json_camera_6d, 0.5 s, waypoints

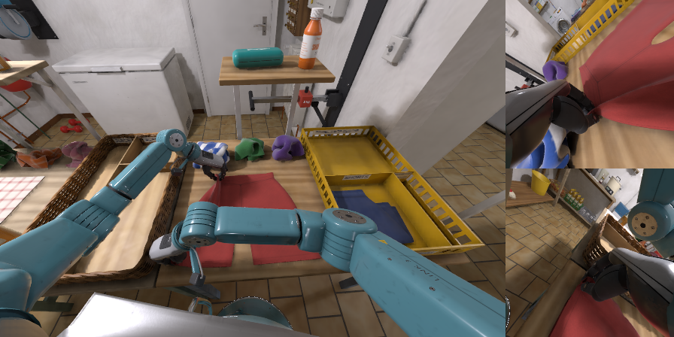R -208 250 462, -2 69 73, -100 -3 0, 0, tips 16 44 122, 22 57 125, 4 53 124. L -141 36 660, -1 67 75, -96 20 -19, 0, tips 17 -43 122, 21 -58 125, 4 -56 124. Base. Head 9 49. Camera 540, 0 -66 -75
{"right": {"position": [-0.208, 0.250, 0.462], "rotation": [-0.022, 0.727, -0.686, -1.000, -0.031, -0.001], "gripper": 0.000, "thumb": [0.016, 0.044, 0.122], "index": [0.022, 0.057, 0.125], "middle": [0.004, 0.053, 0.124]}, "left": {"position": [-0.141, 0.036, 0.660], "rotation": [0.274, 0.721, -0.637, -0.962, 0.196, -0.193], "gripper": 0.000, "thumb": [0.017, -0.043, 0.122], "index": [0.021, -0.058, 0.125], "middle": [0.004, -0.056, 0.124]}, "base": [0.000, 0.000, 0.000], "head": [0.149, 0.849]}

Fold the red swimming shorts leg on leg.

{"right": {"position": [-0.190, 0.214, 0.423], "rotation": [0.023, 0.669, -0.743, -0.996, -0.050, -0.076], "gripper": 0.000, "thumb": [0.020, 0.078, 0.102], "index": [0.019, 0.029, 0.111], "middle": [0.005, 0.043, 0.118]}, "left": {"position": [-0.131, 0.017, 0.642], "rotation": [0.273, 0.721, -0.637, -0.960, 0.164, -0.226], "gripper": 0.000, "thumb": [0.021, -0.076, 0.102], "index": [0.019, -0.032, 0.113], "middle": [0.005, -0.046, 0.119]}, "base": [0.000, 0.000, 0.000], "head": [0.146, 0.848]}
